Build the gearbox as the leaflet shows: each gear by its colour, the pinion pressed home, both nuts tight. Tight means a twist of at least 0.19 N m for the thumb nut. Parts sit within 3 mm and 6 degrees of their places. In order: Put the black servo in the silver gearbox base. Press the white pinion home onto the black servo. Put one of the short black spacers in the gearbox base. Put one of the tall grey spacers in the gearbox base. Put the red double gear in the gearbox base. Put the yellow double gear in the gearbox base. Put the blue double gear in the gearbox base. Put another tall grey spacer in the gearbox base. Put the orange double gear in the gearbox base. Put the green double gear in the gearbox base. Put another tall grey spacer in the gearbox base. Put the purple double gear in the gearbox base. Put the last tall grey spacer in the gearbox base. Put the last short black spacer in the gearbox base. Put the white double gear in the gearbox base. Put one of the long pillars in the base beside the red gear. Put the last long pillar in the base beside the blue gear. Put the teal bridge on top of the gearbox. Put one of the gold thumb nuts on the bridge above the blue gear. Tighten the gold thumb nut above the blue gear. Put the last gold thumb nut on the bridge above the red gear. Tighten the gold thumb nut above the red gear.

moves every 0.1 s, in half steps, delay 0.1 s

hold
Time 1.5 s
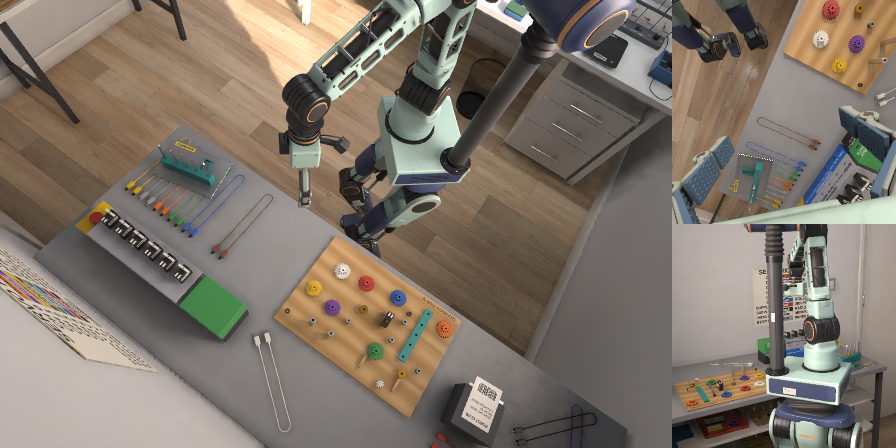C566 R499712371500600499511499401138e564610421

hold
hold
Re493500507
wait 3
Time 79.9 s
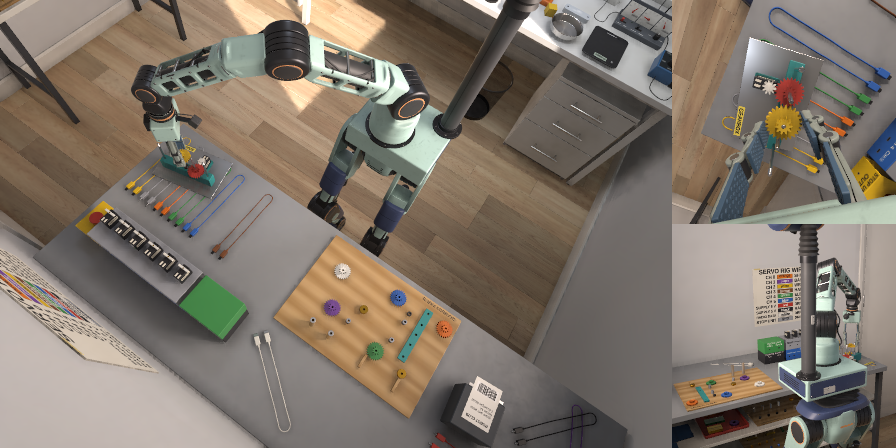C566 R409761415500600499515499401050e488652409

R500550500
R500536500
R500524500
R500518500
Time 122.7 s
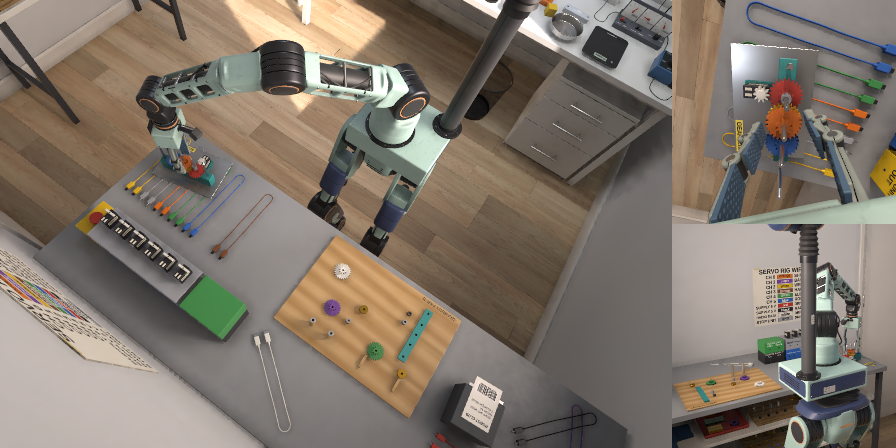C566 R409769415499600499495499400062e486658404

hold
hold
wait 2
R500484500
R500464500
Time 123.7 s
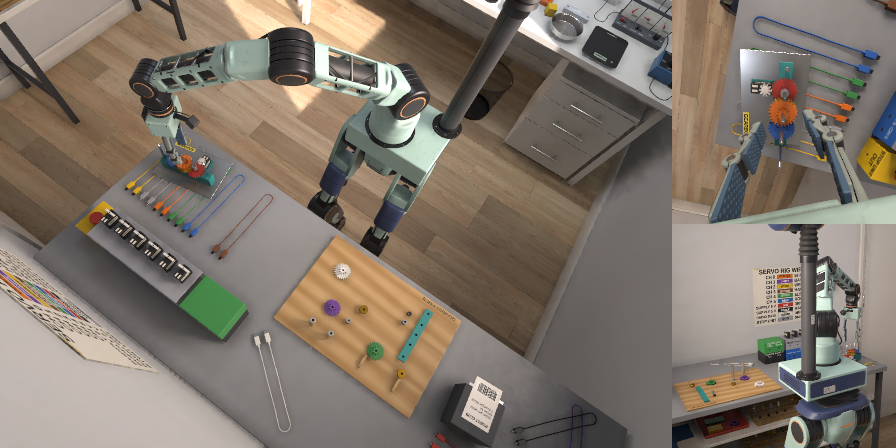C566 R411753414499600499495499400056e491651404

R589496415
R594504415500502497506e568458451
R592506416
R591508414
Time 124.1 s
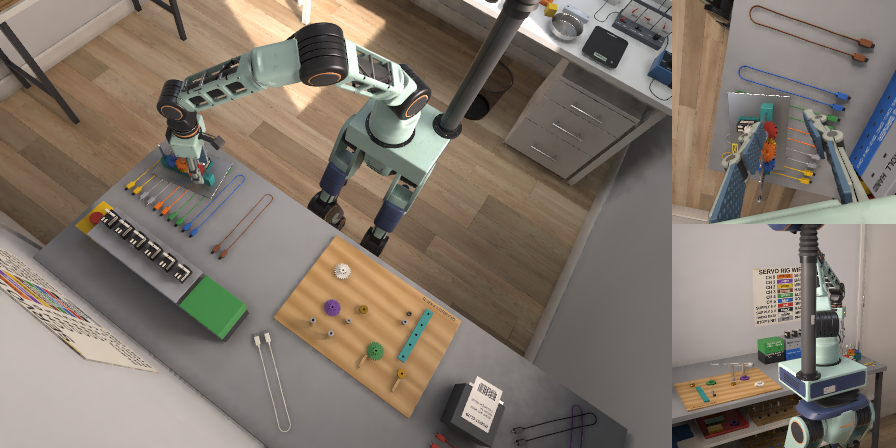C566 R430752396499600499495499400060e505639395

R593510413500502500500
R594514412
R591514414
R591514417
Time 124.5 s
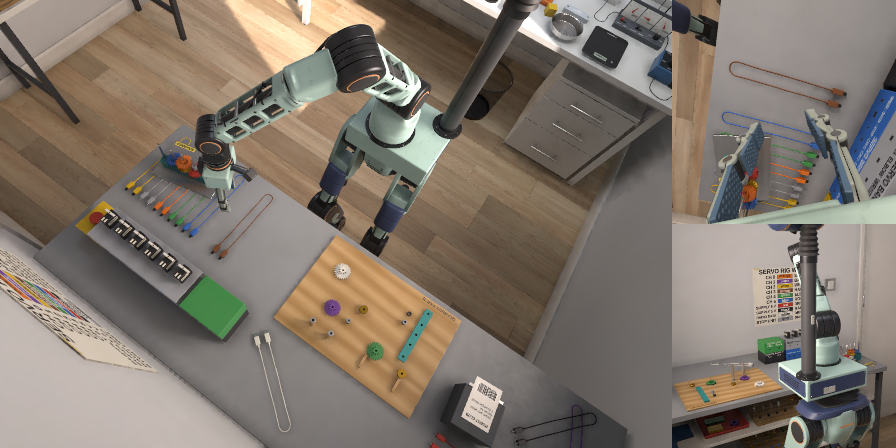C566 R451755376499600499494499400062e519632387

R594514415
R593514413500502497500e557496466
R593514413e557500466
R594516415e555502470
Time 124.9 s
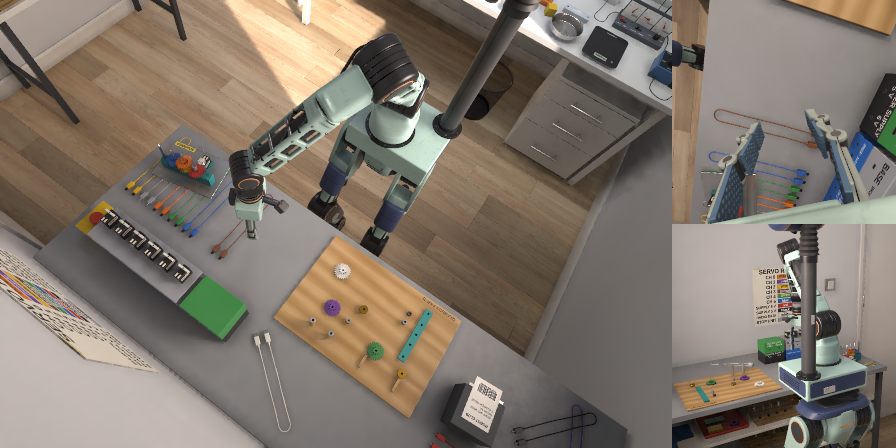C566 R471758357499600500493500400062e532630380

R593516418e554504473
R594516415499502498500
R594518412
R591516411
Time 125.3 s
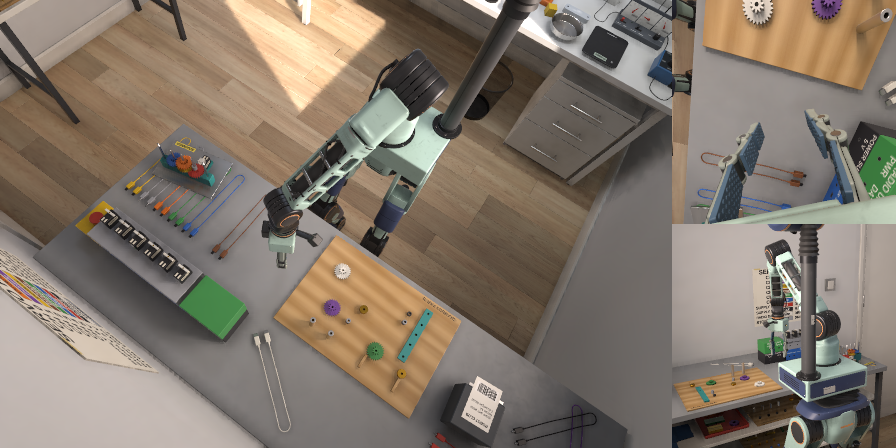C566 R492761339500600500492500400062e545631374

R591514414
R592516416
R591518414498502501500
R590518413
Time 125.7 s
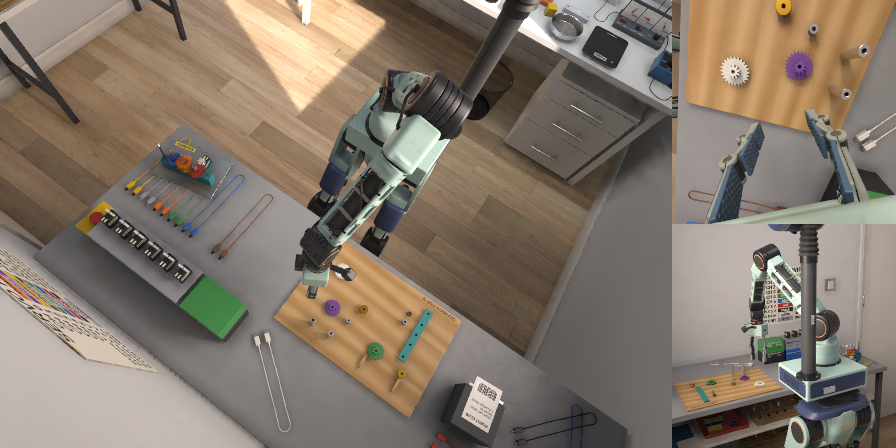C566 R512765320500600500491500400062e556635367

R593518413
R594518415499500498500e552540470
R591520417e551546468
R591522414
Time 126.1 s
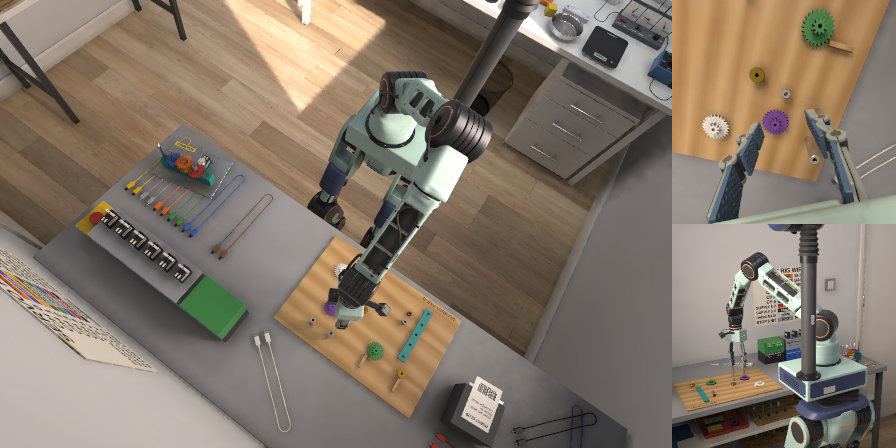C566 R533769301500600500490500400062e568643360

R584522422497502500500
R578524431
R562522445
R546520457
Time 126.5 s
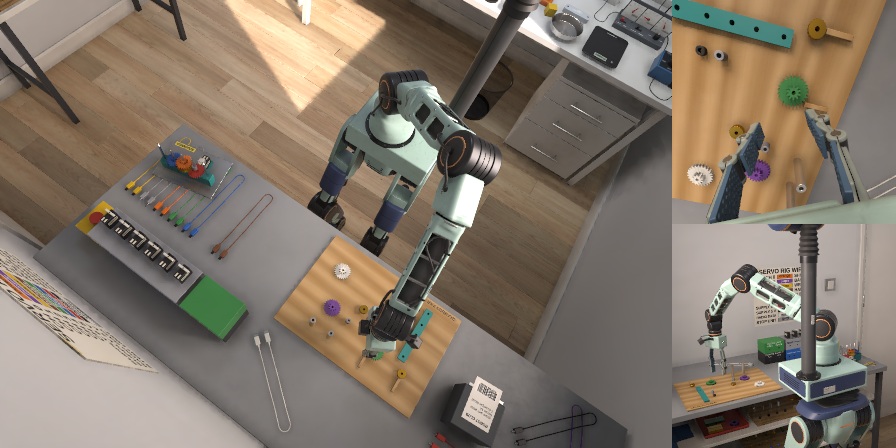C566 R551774285499600500490500401062e577655354

R529518472
R515514487
R506508495
hold
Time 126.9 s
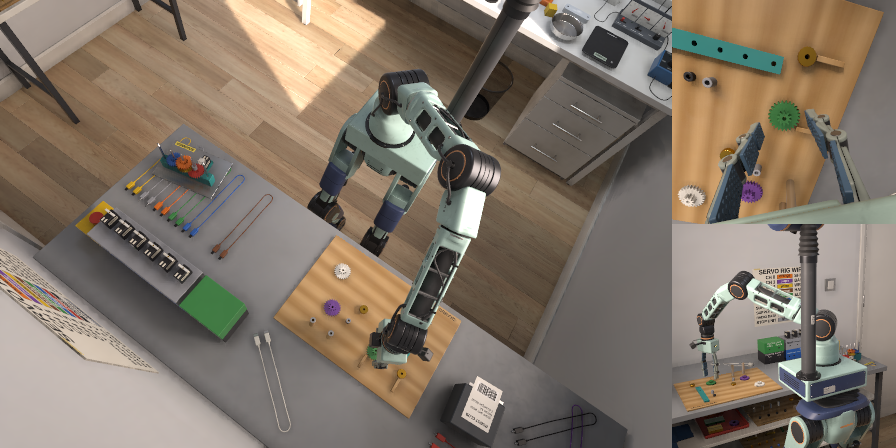C566 R556778279500600499490499401062e579661351

R499500498500500500500
hold
hold
R498514501
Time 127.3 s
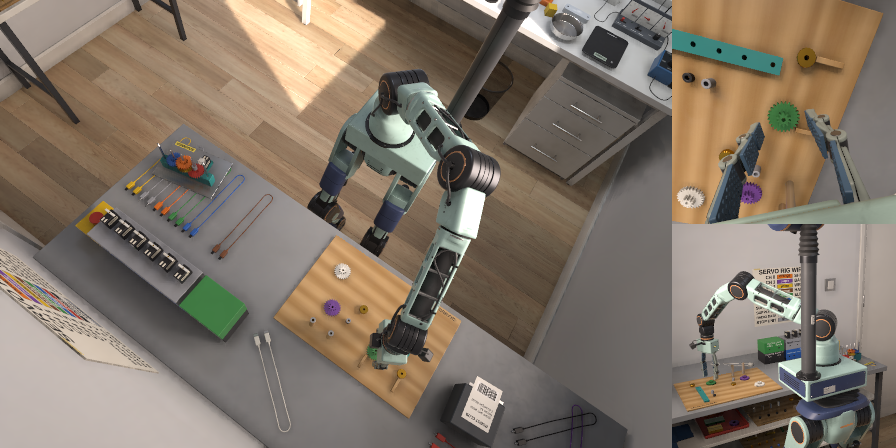C566 R556778279500600499490499401062e579662350

R496526501
R496530501
R498526501
R500518500
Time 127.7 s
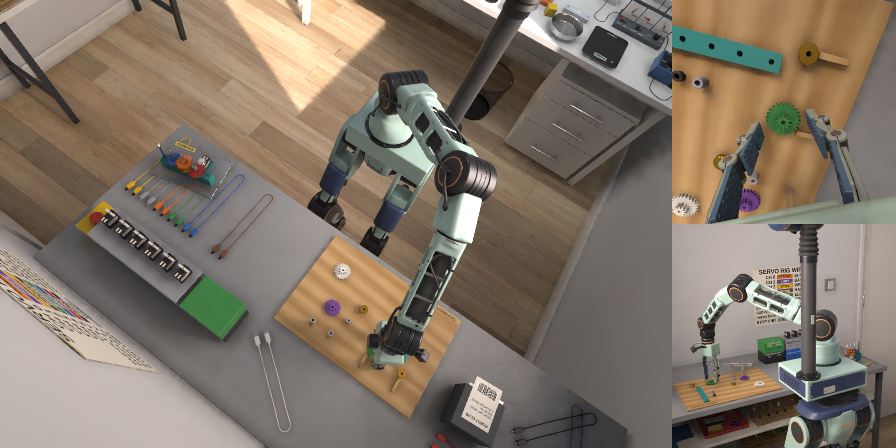C566 R556783279500600500490500401062e579664349

hold
R500504500
R500502500500500500481
hold
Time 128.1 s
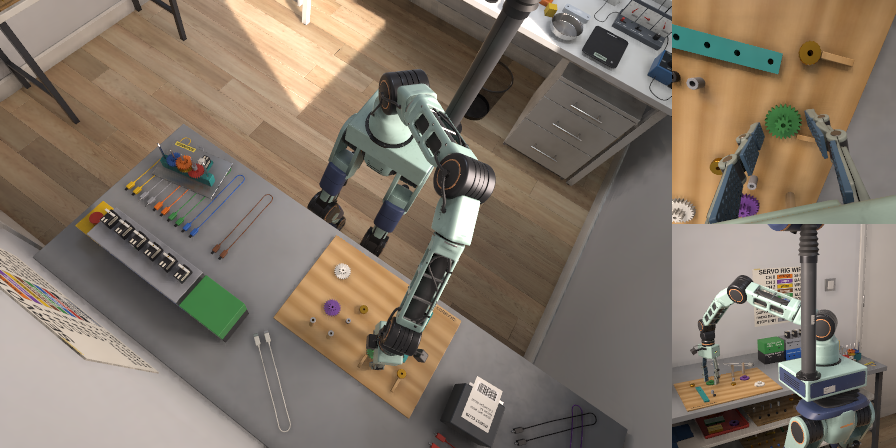C566 R556785279500600499490499401062e579666349

hold
hold
hold
hold
R500452500500500500504
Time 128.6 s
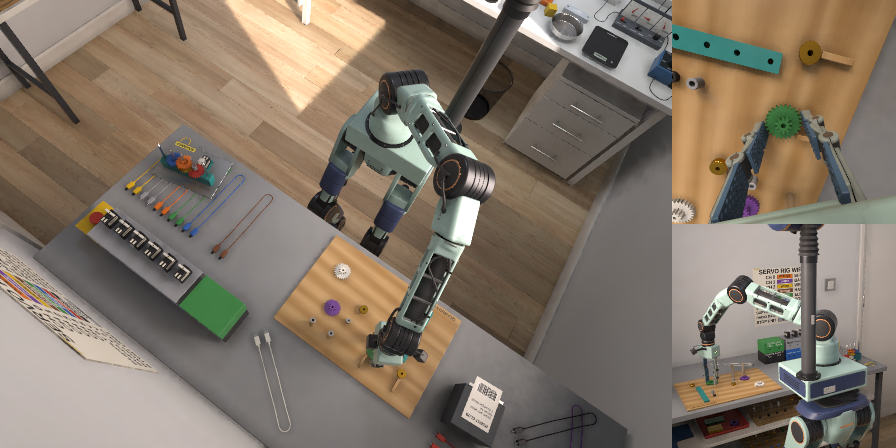C566 R556785279500600499490499401050e579666349

R500412500
R501428502
hold
hold
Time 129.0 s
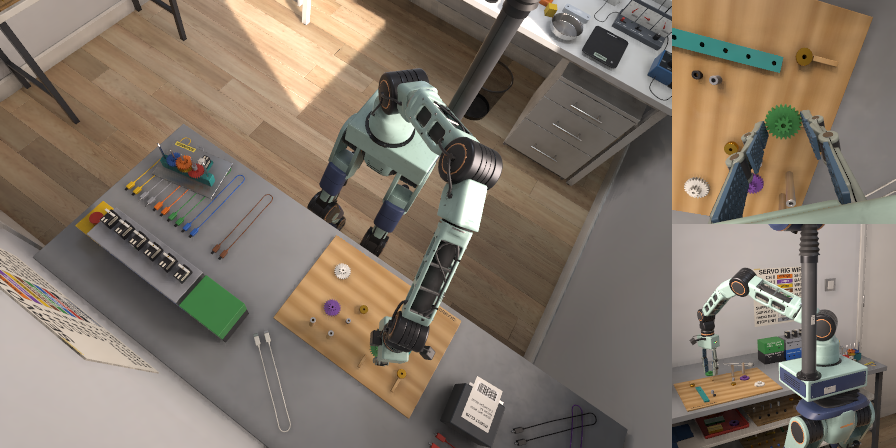C566 R556772280500600499490499401050e579658352

hold
hold
hold
hold
R494488505
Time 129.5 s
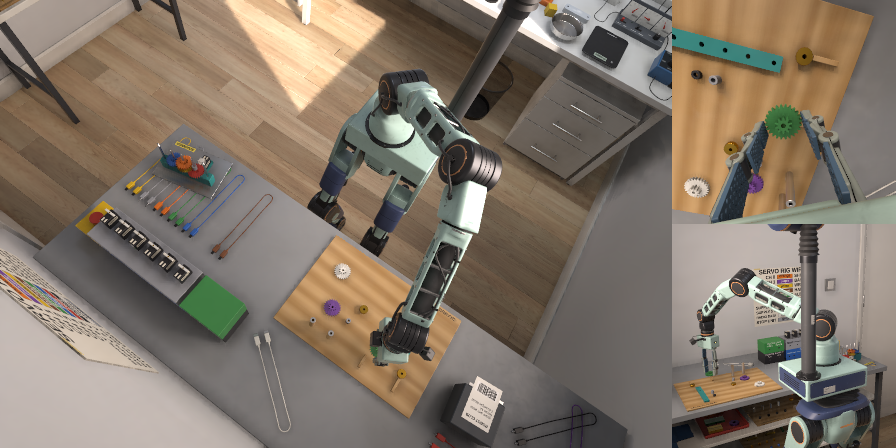C566 R556773279500600499490499401050e579658352

R483476515
R461468535500498500500
R439466556
R425470574502498499500e473444532
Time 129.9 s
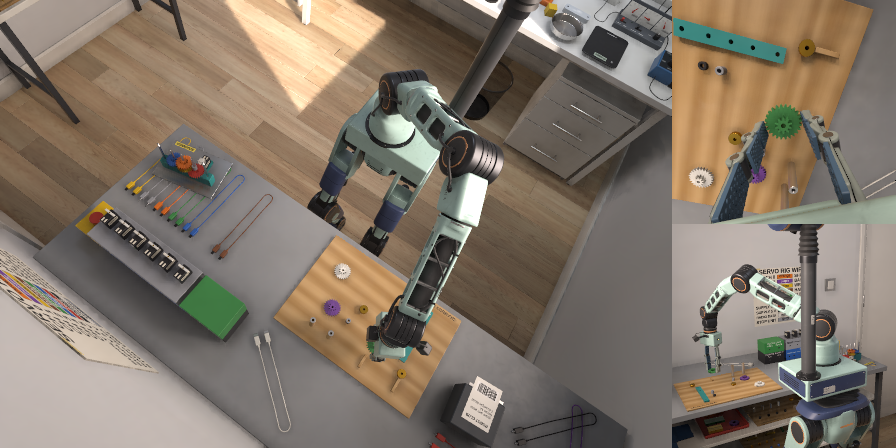C566 R551768283499600499490499400050e577653354

R418474581502496499500e470448534
R413478585
R411482585501498502500
R414484582501496502500
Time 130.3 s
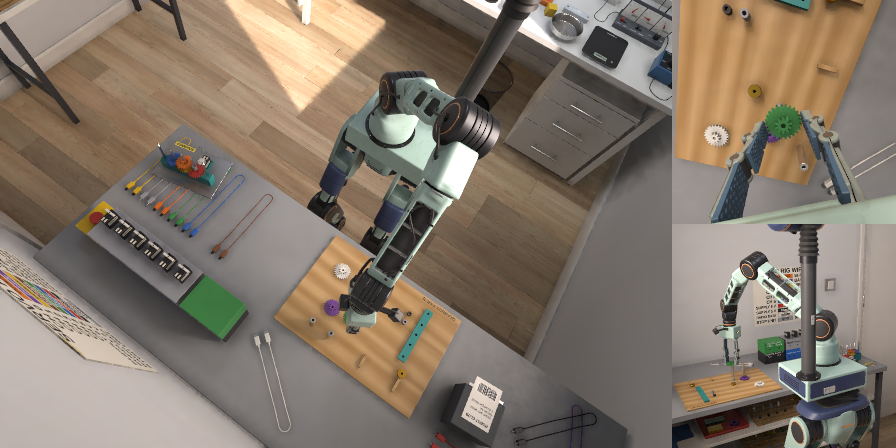C566 R533762301500600499492499400050e570641362

R414484582
R412484583503498500500
R412486583503498500500
R411488582502498499500
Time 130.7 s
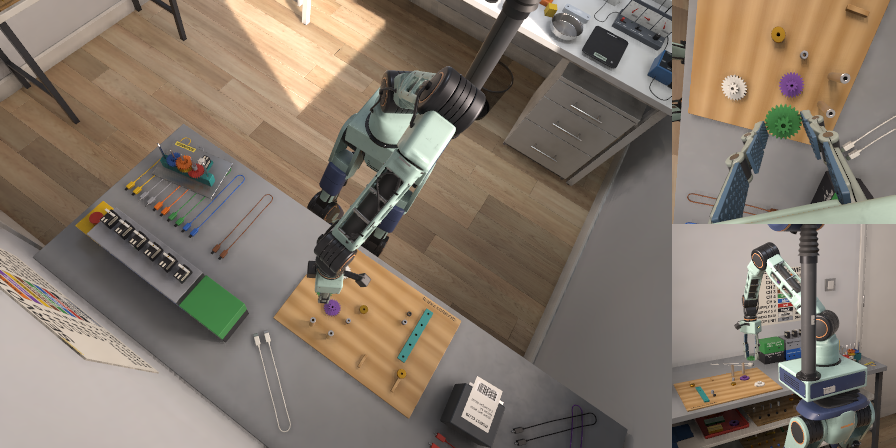C566 R514759319500600499495499400050e560633369

R411488582500496500500
R411490582
R412490583501498502500
R414490582501498502500e457494519
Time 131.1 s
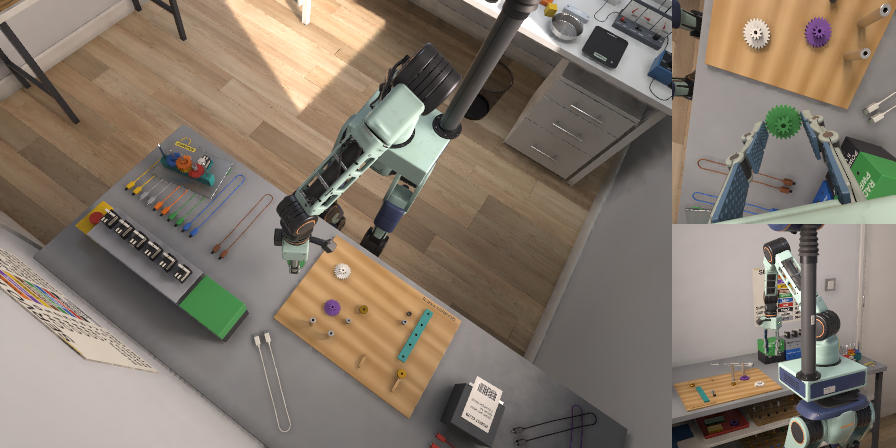C566 R495756337500600499497499400050e548628376

R412492583501496502500e454498518
R412492583e448500520
R411492585500498500500e446504522
R412492583500498500500
